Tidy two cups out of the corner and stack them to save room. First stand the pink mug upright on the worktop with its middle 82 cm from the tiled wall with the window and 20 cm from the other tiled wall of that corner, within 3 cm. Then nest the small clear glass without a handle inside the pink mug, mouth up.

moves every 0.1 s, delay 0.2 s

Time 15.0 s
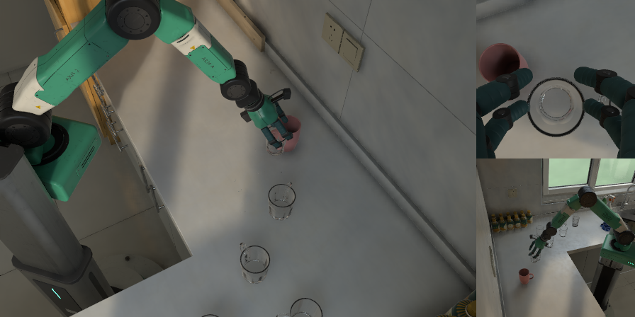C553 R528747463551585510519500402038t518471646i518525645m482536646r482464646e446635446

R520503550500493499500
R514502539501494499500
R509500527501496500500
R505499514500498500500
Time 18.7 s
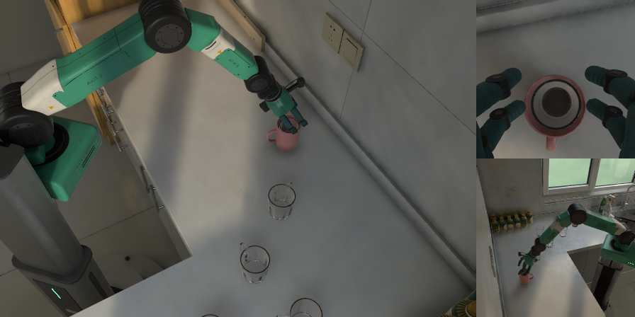C553 R539763488549586517532500405068t518456647i518540647m482543647r482457647e457656460

R477462493i500502500
R470464491
R469471490500500500500
R476481492
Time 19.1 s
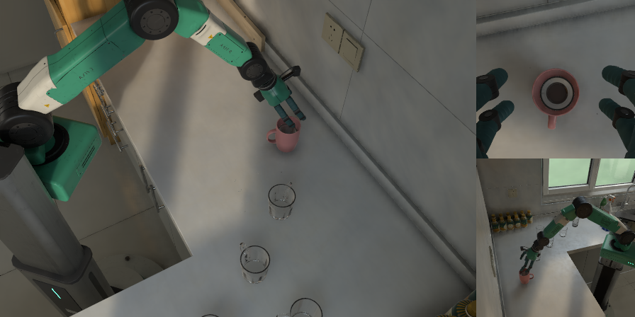C553 R533750486549586516531500405089t518447647i518552647m482553647r482447647e450644458

R484488494
R492494497
hold
hold
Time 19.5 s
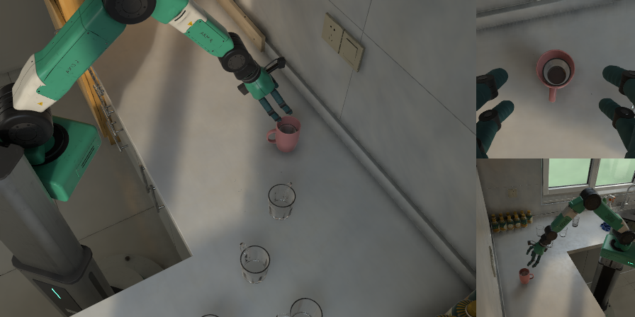C553 R523741482549585516531500405089t518447647i518553647m482553647r482447647e442633456

hold
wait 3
R501501501
hold
hold
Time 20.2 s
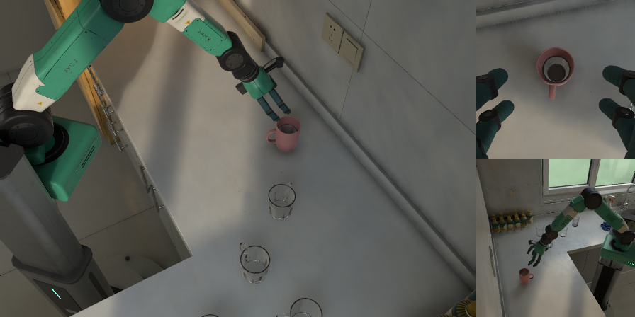C553 R522741482549586516531500405089t518447647i518553647m482553647r482447647e441633455

hold
hold
hold
hold
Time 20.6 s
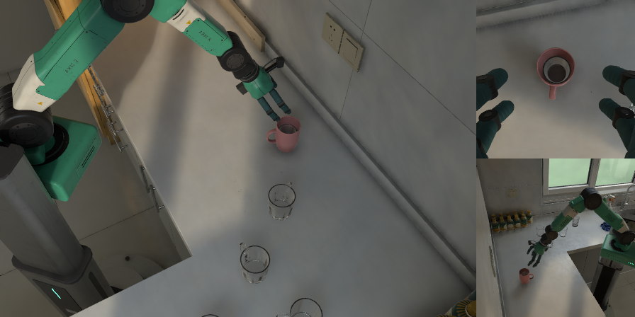C553 R523741482549586516531500405089t518447647i518553647m482553647r482447647e442633455

hold
hold
hold
hold
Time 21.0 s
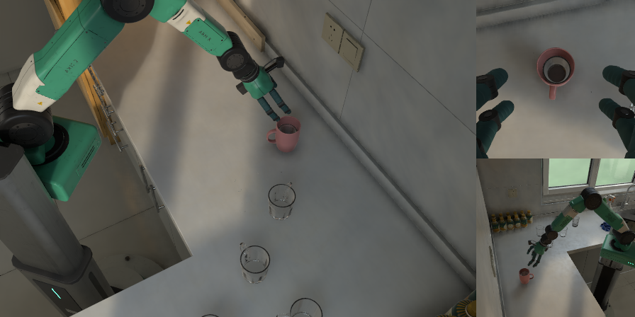C553 R523741482549586516531500405089t518447647i518553647m482553647r482447647e442633455

hold
hold
hold
hold
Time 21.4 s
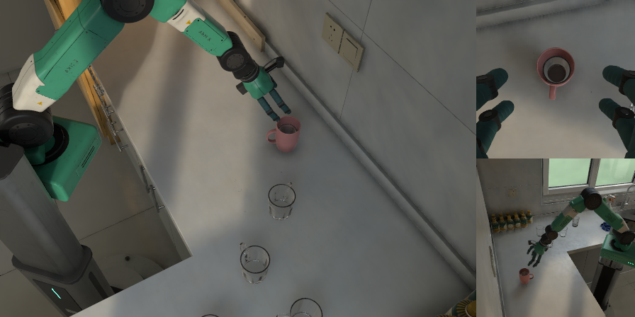C553 R523741482549586516531500405089t518447647i518553647m482553647r482447647e442633455

done
